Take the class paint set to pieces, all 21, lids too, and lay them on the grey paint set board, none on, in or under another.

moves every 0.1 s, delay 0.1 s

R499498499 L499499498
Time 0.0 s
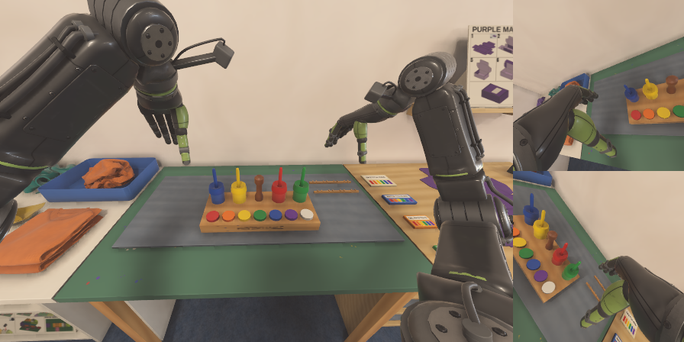C532 R565551364500600501455499589097t515488623i521606624m504606625r487607622l472604602e608564311 L461537337500600500545500411096t515512623i521394624m504394625r487393622l472396602e421533277 E474532

R499496499 L499496498
R499489498e500491500 L500489499e502490500
R500480498e501482499 L500481499e502482501
R500474498e500477500 L500475498e502477501
R499475499e500477500 L499475498e502477500
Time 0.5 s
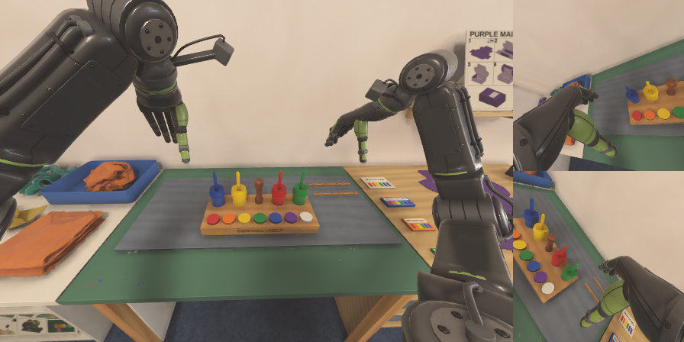C532 R565550363500600501455499589097t515488623i521606624m504606625r487607622l472604602e607563312 L461536337500600500545500411096t515512623i521394624m504394625r487393622l472396602e422532277 E474532

R499478499e500480500 L499478499e501479500
R500484498e503483496 L500485498e499484501
L500494498
hold
hold
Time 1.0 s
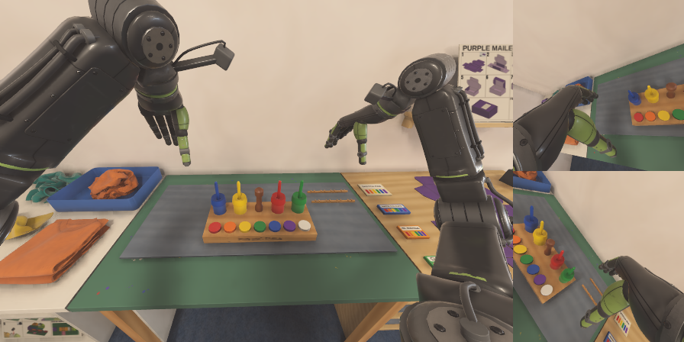C532 R565552363500600500455500589097t515488623i521606624m504606625r487607622l472604602e608564311 L461538337500600500545500411096t515512623i521394624m504394625r487393622l472396602e421533277 E474532

hold
hold
B501500498
B505498489
B512495474
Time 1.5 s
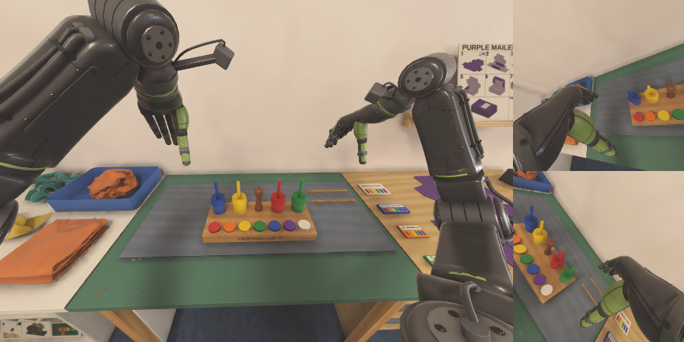C532 R565552363500600501455499589097t515488623i521606624m504606625r487607622l472604602e608564312 L461538337500600500545500411096t515512623i521394624m504394625r487393622l472396602e422533277 E474532

B519492458
B524489445
B528487436
B531486432
R499498498 B531485431
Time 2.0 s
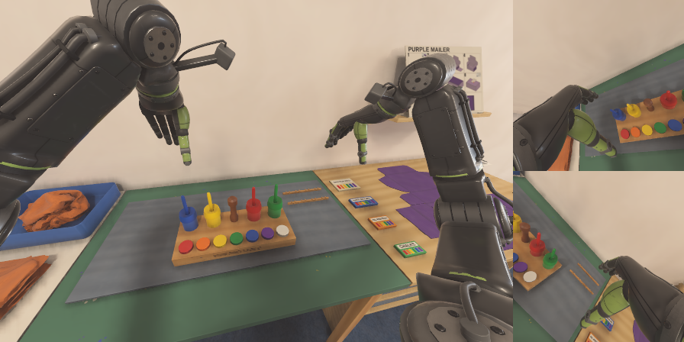C532 R565552364500600500455500589097t515488623i521606624m504606625r487607622l472604602e608564311 L461538338500600500545500411096t515512623i521394624m504394625r487393622l472396602e422533277 E474532

B529486435
B525488442
B520491454
B513494469
B506497486
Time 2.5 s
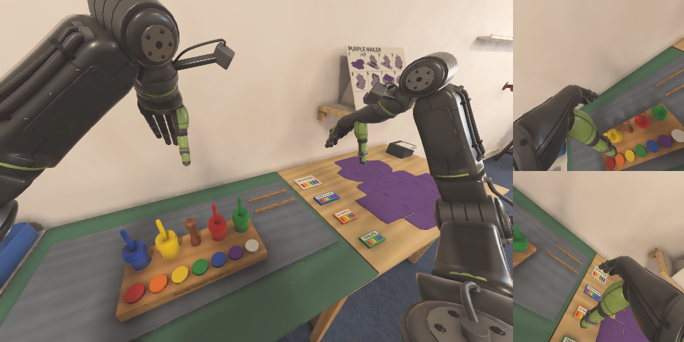C532 R565552363499600500455499589097t515488623i521606624m504606625r487607622l472604602e607564310 L461538337500600500545500411096t515512623i521394624m504394625r487393622l472396602e421533274 E474532

hold
hold
hold
hold
hold
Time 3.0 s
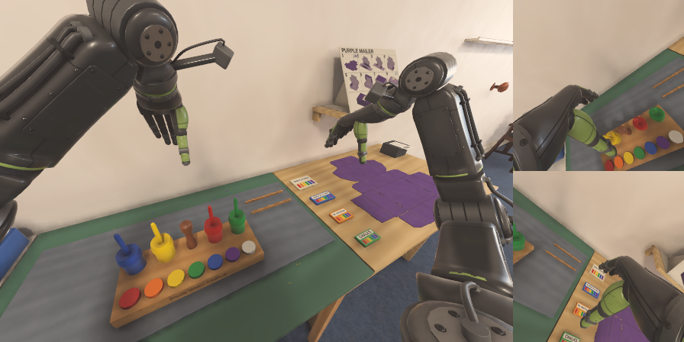C532 R565552363500600501455499589097t515488623i521606624m504606625r487607622l472604602e608564311 L461538337500600500545500411096t515512623i521394624m504394625r487393622l472396602e421533277 E474532

hold
hold
hold
hold
Li501500500r500505501
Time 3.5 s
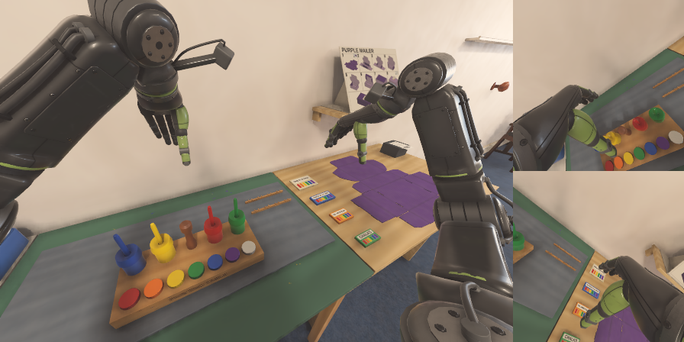C532 R565552363500600500455499589097t515488623i521606624m504606625r487607622l472604602e608564311 L461538337500600500545500411096t515512623i521394624m504394625r487393622l472396602e421533277 E474532

Lm501500500r500528499l501515506
Li502500500m502500500r501560478l505546502
Lr502557452l507562477
Lr505531448l506545453
Ll503516461
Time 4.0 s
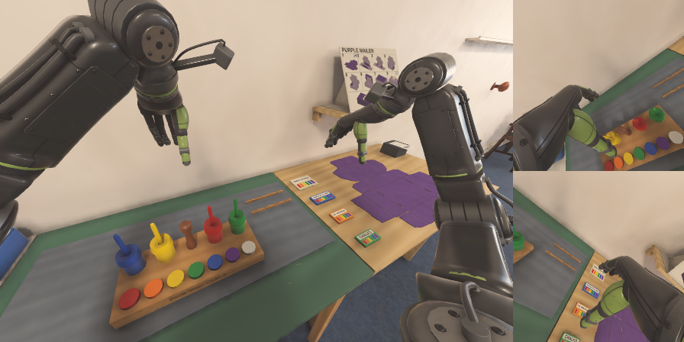C532 R565552363500600500455499589097t515488623i521606624m504606625r487607622l472604602e608564311 L461538337500600500545500411096t515512623i523395624m506394625r490460577l478461581e421533277 E474532

Ll500500480
Ll501500496
Ll501500497
Ri501500500r500495501
Rm501500500r500472499l501485506
Ri502500500m502500500r501440477l505454502
